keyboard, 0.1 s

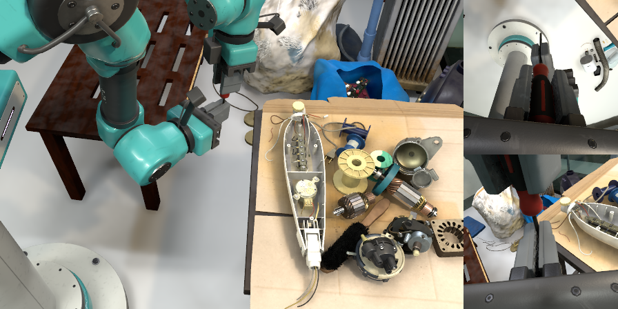R -20 647 645, 68 12 72, 72 4 -69, 3. L -9 578 652, -12 99 -6, 42 -1 -91, 21. Camera 807, 0 77 64, 100 0 0

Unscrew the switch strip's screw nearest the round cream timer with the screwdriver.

R> x3 L> x21
